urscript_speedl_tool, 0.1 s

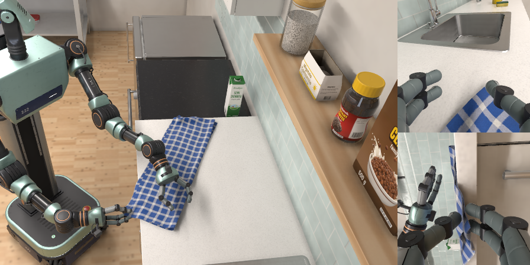R -162 1292 903, 98 0 22, 0 100 0, 4, tips 0 -11 146, 12 10 147, -12 10 147. L 36 1205 902, 49 37 -79, -87 15 -47, 56, tips 0 37 145, 12 -36 147, -12 -36 147. Camera 2194, 6 68 73, 100 -9 0

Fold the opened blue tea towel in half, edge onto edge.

speedl(in_tool([0.000, 0.020, -0.038, 0.00, 0.00, 0.00]), a=5) # right
rq_move(213) # right
set_thumb([0.000, -0.016, 0.003]) # right
set_index([0.000, 0.017, 0.002]) # right
set_middle([0.000, 0.020, 0.003]) # right
speedl(in_tool([0.000, 0.000, 0.000, 0.00, 0.00, 0.00]), a=5) # left
rq_move(141) # left
set_thumb([0.000, 0.000, 0.000]) # left
set_index([0.000, 0.000, 0.000]) # left
set_middle([0.000, 0.000, 0.000]) # left
